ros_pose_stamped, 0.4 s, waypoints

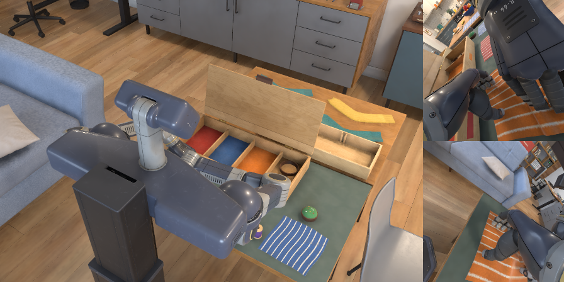R 305 213 16, 0 1 -100, 11 99 2, 66, tips 15 6 125, 21 87 125, 4 87 125, -12 88 122, -27 90 109. L 425 205 16, 1 -1 -100, -9 100 -1, 65, tips 15 -7 124, 21 -87 125, 4 -87 125, -12 -87 122, -27 -89 109. Base. Camera -506 -506 1207, 64 40 -66, 53 -85 0
right_pose: {position: {x: 0.3046, y: 0.2133, z: 0.0155}, orientation: {x: 0.054, y: 0.999, z: 0.008, w: 0.001}}
right_gripper: {position: 0.0657}
right_thumb: {thumb_x: 0.0150, thumb_y: 0.0064, thumb_z: 0.1247}
right_index: {index_x: 0.0210, index_y: 0.0870, index_z: 0.1253}
right_middle: {middle_x: 0.0042, middle_y: 0.0872, middle_z: 0.1254}
right_ring: {ring_x: -0.0123, ring_y: 0.0882, ring_z: 0.1216}
right_little: {little_x: -0.0271, little_y: 0.0901, little_z: 0.1089}
left_pose: {position: {x: 0.4246, y: 0.2049, z: 0.0156}, orientation: {x: -0.047, y: 0.999, z: -0.007, w: 0.004}}
left_gripper: {position: 0.0646}
left_thumb: {thumb_x: 0.0146, thumb_y: -0.0071, thumb_z: 0.1243}
left_index: {index_x: 0.0212, index_y: -0.0866, index_z: 0.1252}
left_middle: {middle_x: 0.0042, middle_y: -0.0869, middle_z: 0.1247}
left_ring: {ring_x: -0.0123, ring_y: -0.0872, ring_z: 0.1215}
left_little: {little_x: -0.0274, little_y: -0.0892, little_z: 0.1092}
base: {forward: 0.0000, left: 0.0000, turn_left: 0.000}

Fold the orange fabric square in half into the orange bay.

right_pose: {position: {x: 0.3046, y: 0.2133, z: 0.0123}, orientation: {x: 0.054, y: 0.998, z: 0.008, w: 0.001}}
right_gripper: {position: 0.0660}
right_thumb: {thumb_x: 0.0153, thumb_y: 0.0071, thumb_z: 0.1247}
right_index: {index_x: 0.0209, index_y: 0.0869, index_z: 0.1252}
right_middle: {middle_x: 0.0041, middle_y: 0.0870, middle_z: 0.1254}
right_ring: {ring_x: -0.0124, ring_y: 0.0882, ring_z: 0.1216}
right_little: {little_x: -0.0274, little_y: 0.0894, little_z: 0.1091}
left_pose: {position: {x: 0.4242, y: 0.2043, z: 0.0122}, orientation: {x: -0.047, y: 0.999, z: -0.007, w: 0.004}}
left_gripper: {position: 0.0650}
left_thumb: {thumb_x: 0.0150, thumb_y: -0.0068, thumb_z: 0.1243}
left_index: {index_x: 0.0211, index_y: -0.0860, index_z: 0.1252}
left_middle: {middle_x: 0.0042, middle_y: -0.0871, middle_z: 0.1248}
left_ring: {ring_x: -0.0123, ring_y: -0.0866, ring_z: 0.1215}
left_little: {little_x: -0.0272, little_y: -0.0887, little_z: 0.1094}
base: {forward: -0.0001, left: 0.0000, turn_left: 0.000}
